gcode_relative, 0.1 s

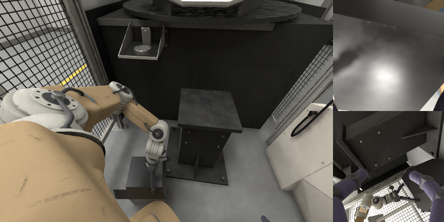R 435 -80 369, 36 90 -23, -50 -2 -87, 66, tips 0 -42 146, 0 41 146. L 247 342 279, -17 7 -98, -40 -92 0, 126, tips 0 93 134, 0 -92 135. Head 53 44. Camera 149 65 992, 43 57 -70, 80 -60 0

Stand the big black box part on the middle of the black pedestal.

T1 G91 G1 X0.0 Y0.0 Z0.0 A0.0 B0.0 C0.0 S66.1
T2 G91 G1 X-1.4 Y4.9 Z0.2 A-0.2 B-0.5 C3.7 S126.1
